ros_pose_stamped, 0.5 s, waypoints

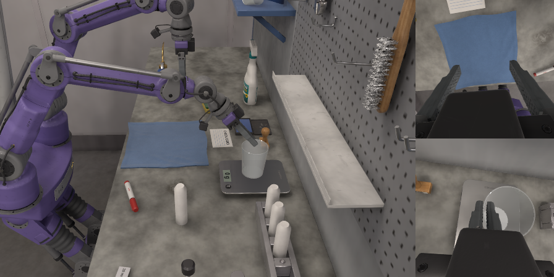R 706 -140 134, 66 -5 -75, 1 -100 7, 5. L 482 26 276, 0 0 -100, 0 -100 0, 80. Camera 525 -1100 789, 3 83 -56, 100 -3 1
right_pose: {position: {x: 0.7064, y: -0.1398, z: 0.1338}, orientation: {x: 0.935, y: 0.016, z: 0.354, w: 0.034}}
right_gripper: {position: 0.0054}
left_pose: {position: {x: 0.4820, y: 0.0264, z: 0.2758}, orientation: {x: -1.000, y: 0.000, z: 0.000, w: 0.000}}
left_gripper: {position: 0.0800}

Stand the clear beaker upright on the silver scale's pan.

right_pose: {position: {x: 0.7259, y: -0.1326, z: 0.1121}, orientation: {x: 0.934, y: 0.016, z: 0.356, w: 0.033}}
right_gripper: {position: 0.0000}
left_pose: {position: {x: 0.4817, y: 0.0263, z: 0.2759}, orientation: {x: -1.000, y: 0.000, z: 0.000, w: 0.000}}
